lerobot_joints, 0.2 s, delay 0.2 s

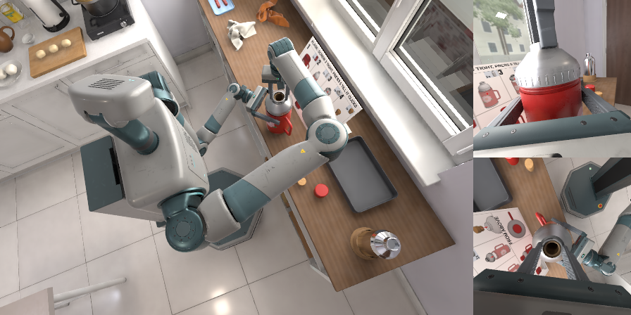R joints 92 -7 -92 85 -88 88 33, 518 182 273, 0 0 -100, -86 52 0, 52. L joints -3 -8 28 113 -98 81 -74, 533 164 167, 64 -77 0, -77 -64 0, 118. Torso joints 797. Base. Camera 268 -337 1174, -2 35 -94, 92 -35 -15
{"right_j1.pos": 91.9, "right_j2.pos": -6.8, "right_j3.pos": -92.0, "right_j4.pos": 84.9, "right_j5.pos": -88.0, "right_j6.pos": 87.9, "right_j7.pos": 32.8, "right_grip.pos": 41, "left_j1.pos": -2.9, "left_j2.pos": -7.7, "left_j3.pos": 28.1, "left_j4.pos": 112.8, "left_j5.pos": -98.3, "left_j6.pos": 80.9, "left_j7.pos": -73.6, "left_grip.pos": 92, "t1.pos": 796.9, "forward.pos": 0.0, "left.pos": 0.0, "turn_left.pos": 0.0}

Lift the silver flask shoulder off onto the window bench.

{"right_j1.pos": 92.0, "right_j2.pos": -6.9, "right_j3.pos": -92.0, "right_j4.pos": 85.0, "right_j5.pos": -88.1, "right_j6.pos": 87.9, "right_j7.pos": 31.3, "right_grip.pos": 33, "left_j1.pos": -2.9, "left_j2.pos": -7.7, "left_j3.pos": 28.1, "left_j4.pos": 112.7, "left_j5.pos": -98.2, "left_j6.pos": 80.9, "left_j7.pos": -73.6, "left_grip.pos": 84, "t1.pos": 796.9, "forward.pos": 0.0, "left.pos": -0.1, "turn_left.pos": 0.0}
